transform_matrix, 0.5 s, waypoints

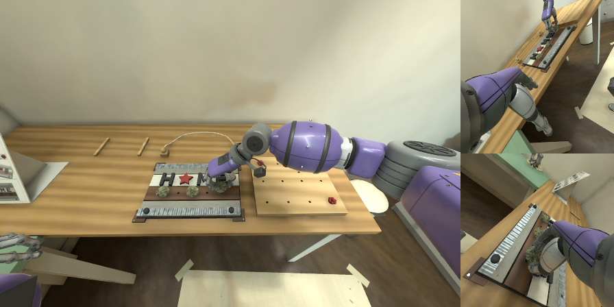R 444 32 43, 0 0 -100, -2 100 0, 34, tips 15 22 124, 24 72 126, 6 70 125, -10 43 56. L 191 458 108, 0 0 -100, -86 50 0, 93, tips 15 8 124, 21 -98 127, 4 -102 125, -12 -103 122. Base. Head 0 47. Camera 162 0 501, 69 0 -73, 0 -100 0
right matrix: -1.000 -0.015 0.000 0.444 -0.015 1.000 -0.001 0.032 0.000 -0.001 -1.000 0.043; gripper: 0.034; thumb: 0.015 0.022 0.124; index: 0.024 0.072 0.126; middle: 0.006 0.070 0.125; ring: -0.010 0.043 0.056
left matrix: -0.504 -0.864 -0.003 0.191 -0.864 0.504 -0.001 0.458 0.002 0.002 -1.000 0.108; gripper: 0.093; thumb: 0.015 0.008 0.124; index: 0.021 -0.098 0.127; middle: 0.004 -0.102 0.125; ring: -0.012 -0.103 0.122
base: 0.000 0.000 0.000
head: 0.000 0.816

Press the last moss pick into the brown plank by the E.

right matrix: -1.000 -0.016 0.000 0.444 -0.016 1.000 -0.001 0.032 0.000 -0.001 -1.000 0.035; gripper: 0.019; thumb: 0.017 0.050 0.116; index: 0.023 0.057 0.122; middle: 0.005 0.057 0.121; ring: -0.010 0.043 0.055
left gripper: 0.094; thumb: 0.015 0.009 0.124; index: 0.021 -0.101 0.126; middle: 0.004 -0.103 0.125; ring: -0.013 -0.103 0.122
head: 0.000 0.817
